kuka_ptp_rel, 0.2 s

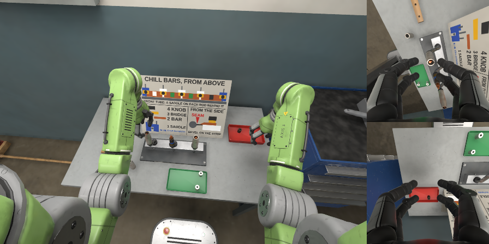R joints 13 -24 92 42 125 142 21, 473 -287 1024, 0 0 -100, -1 100 0, 40, tips 18 -28 147, 18 28 147, -18 28 146, -18 -28 146. L joints 2 -24 90 50 114 154 -86, 473 210 1044, 0 0 -100, 95 -32 0, 37, tips 18 27 146, 18 -27 146, -18 -27 147, -18 26 146. Torso joints 801. Base. Head 5 55. Camera 105 6 1637, 57 5 -82, 9 -100 0

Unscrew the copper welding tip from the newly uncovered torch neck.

R: PTP_REL {A1 0.00, A2 0.06, A3 -0.11, A4 0.01, A5 0.05, A6 -0.07, A7 0.05}
L: PTP_REL {A1 -2.98, A2 -0.24, A3 0.50, A4 0.70, A5 -2.57, A6 2.60, A7 -7.42}
L: GRIP(26.1)
L: SET_thumb({thumb_x 0.0, thumb_y -3.8, thumb_z -0.6})
L: SET_index({index_x 0.0, index_y 5.3, index_z -1.2})
L: SET_middle({middle_x 0.0, middle_y 4.6, middle_z -1.0})
L: SET_ring({ring_x 0.0, ring_y -4.7, ring_z -1.0})
